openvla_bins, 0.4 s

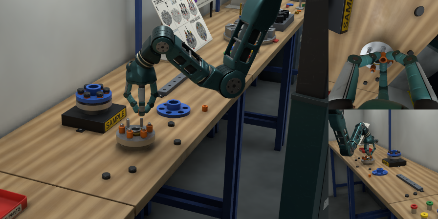R -70 0 1692, -1 92 39, 90 18 -40, 14, tips 0 -15 152, 13 8 152, -13 8 152. Base. Camera 760, 1 -92 -39

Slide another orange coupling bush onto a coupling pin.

128 130 129 128 128 128 0 128 128 128 128 128 128 128 128 128 128 128 128
